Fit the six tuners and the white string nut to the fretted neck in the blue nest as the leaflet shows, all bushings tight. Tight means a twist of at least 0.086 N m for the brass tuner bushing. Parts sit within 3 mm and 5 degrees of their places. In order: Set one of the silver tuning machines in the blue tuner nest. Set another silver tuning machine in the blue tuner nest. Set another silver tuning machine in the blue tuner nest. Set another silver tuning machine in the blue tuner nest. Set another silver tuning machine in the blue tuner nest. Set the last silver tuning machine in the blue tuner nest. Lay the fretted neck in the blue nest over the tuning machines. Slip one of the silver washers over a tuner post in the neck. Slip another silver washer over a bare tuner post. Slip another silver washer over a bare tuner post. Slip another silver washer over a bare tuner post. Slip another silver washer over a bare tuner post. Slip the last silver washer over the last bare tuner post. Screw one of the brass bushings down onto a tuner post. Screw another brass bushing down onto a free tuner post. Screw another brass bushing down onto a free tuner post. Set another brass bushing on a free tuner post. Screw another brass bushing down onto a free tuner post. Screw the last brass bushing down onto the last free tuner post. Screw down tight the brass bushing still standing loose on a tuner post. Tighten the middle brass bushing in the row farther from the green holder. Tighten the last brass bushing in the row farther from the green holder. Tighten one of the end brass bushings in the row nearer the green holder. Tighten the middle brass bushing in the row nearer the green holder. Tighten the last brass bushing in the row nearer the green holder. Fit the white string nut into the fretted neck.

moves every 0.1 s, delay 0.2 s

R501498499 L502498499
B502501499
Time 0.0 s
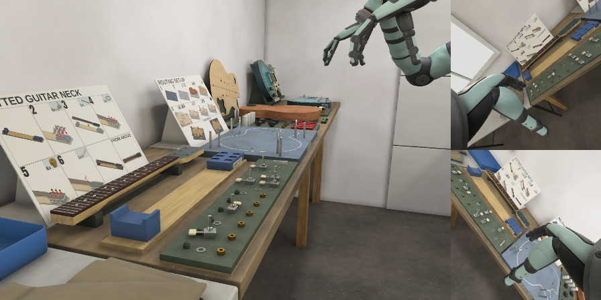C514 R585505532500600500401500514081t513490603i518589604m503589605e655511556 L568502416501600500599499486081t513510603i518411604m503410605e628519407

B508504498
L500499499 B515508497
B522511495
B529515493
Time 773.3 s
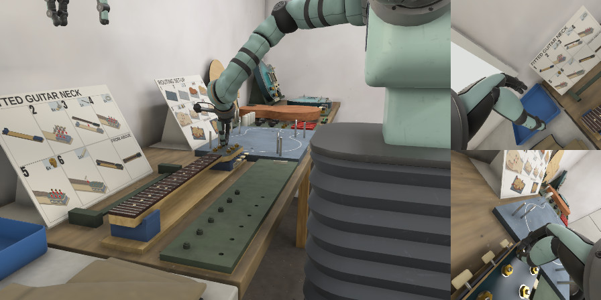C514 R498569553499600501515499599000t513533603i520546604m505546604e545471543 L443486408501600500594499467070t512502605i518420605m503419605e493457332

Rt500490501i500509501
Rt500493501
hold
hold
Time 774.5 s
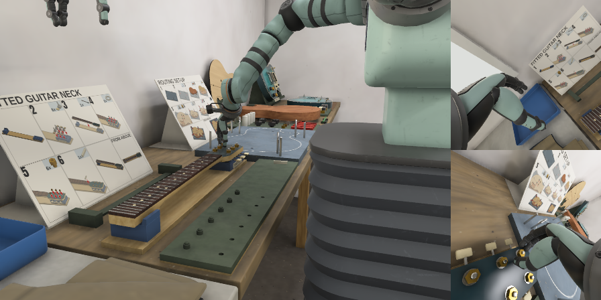C514 R498569554500600501460499592022t513522604i520556605m505556605e555468550 L443486408501600500594499467070t512502605i518420605m503419605e493457332

R501499500499455501500
R501498500500456500500
R501500500500456501500
R501499500499456501500
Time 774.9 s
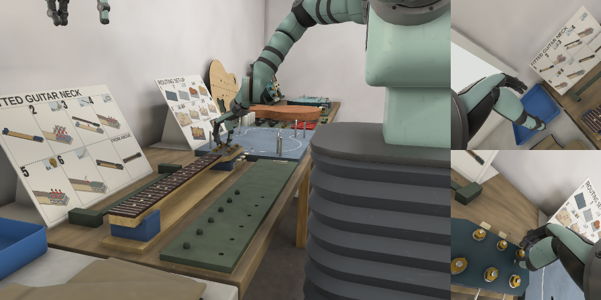C514 R498569553500600500411500546022t513522604i520556605m505556605e564466555 L443486408501600500594499467070t512502605i518420605m503419605e493457332

R502498500499455500500
R502499501500455500500
R501499500500456500500
R501498500499456500500
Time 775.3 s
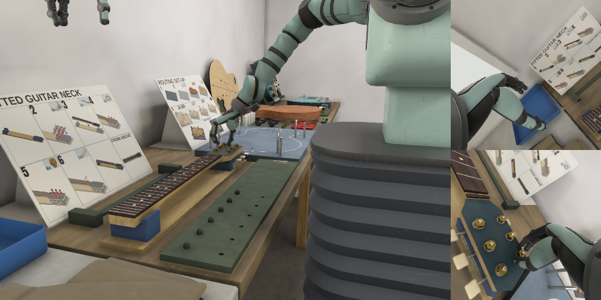C514 R498569553500600500402500479022t513522604i520556605m505556605e567469556 L443486409501600500594499467070t512502605i518420605m503419605e493457332

R500498500499455500500
R500499500500455500500
R501499499500456500500
R501499499500456500500
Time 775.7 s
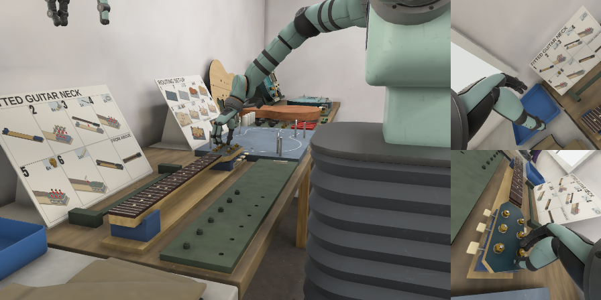C514 R498569553500600500438499421022t513522604i520556605m505556605e560477552 L443486409501600500594499467070t512502605i518420605m503419605e493457332

R500499499500457499500
R500499499500464499500
R500499498500473500500
R501498497500485500500t499503500i500498500m500498500
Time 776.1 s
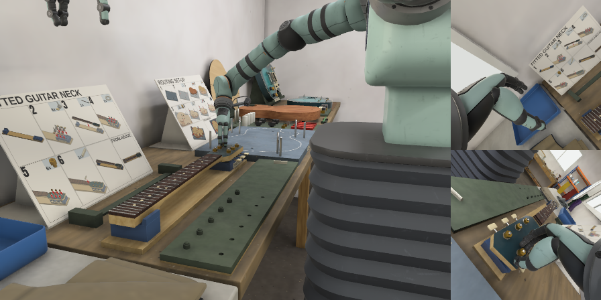C514 R499569553500600499499499400021t513522604i520556605m505556605e546490540 L443486409501600500594499467070t512502605i518420605m503419605e493457332

R501498496t499506500i500496500m500496500
Ri500496500m500496500
Rt500505500i500495500m500495500
Rt500505500i500495500m500495500
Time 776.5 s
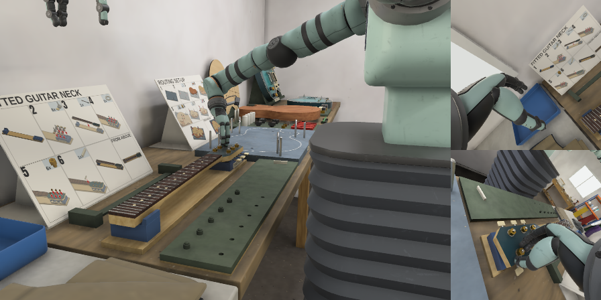C514 R498569553500600499518499402016t512525605i520554605m505554605e542496533 L443486408501600500594499467070t512502605i518420605m503419605e493457332

Rt500501500i500499500m500499500
Rt501505498i500498499m500498499
Rt501510497i499496498m500496498
Rt501510497i499495499
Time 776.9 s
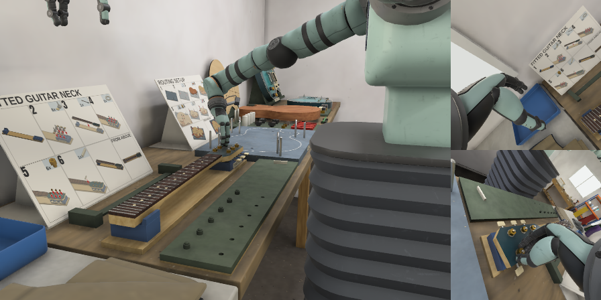C514 R498569553500600499518499402008t513529605i520550605m505550605e542496533 L443486408501600500594499467070t512502605i518420605m503419605e493457332

hold
hold
Rm500496499
hold
